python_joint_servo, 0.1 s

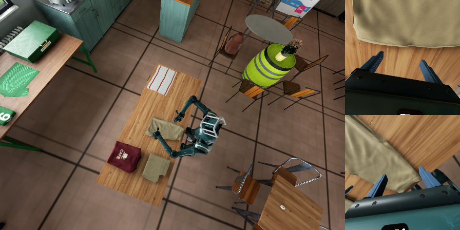R joints 101 18 -84 97 -82 99 -69, 423 -25 980, 6 -4 -100, -52 -85 0, 85. L joints 86 37 -84 68 86 -92 -58, 576 263 868, 0 0 -100, -100 -3 0, 98. Torso joints 305. Base. Camera 500 635 2724, 0 -37 -93, -92 -37 15
right.servo_j([1.771, 0.318, -1.467, 1.702, -1.422, 1.736, -1.196])
right.gripper.move(0.085)
left.servo_j([1.508, 0.650, -1.472, 1.192, 1.504, -1.604, -1.006])
left.gripper.move(0.098)
torso.move(0.305)
base.move(0.000, 0.000, 0.000)

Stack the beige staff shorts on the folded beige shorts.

right.servo_j([1.765, 0.307, -1.478, 1.659, -1.426, 1.732, -1.124])
left.servo_j([1.506, 0.651, -1.472, 1.201, 1.503, -1.604, -0.999])
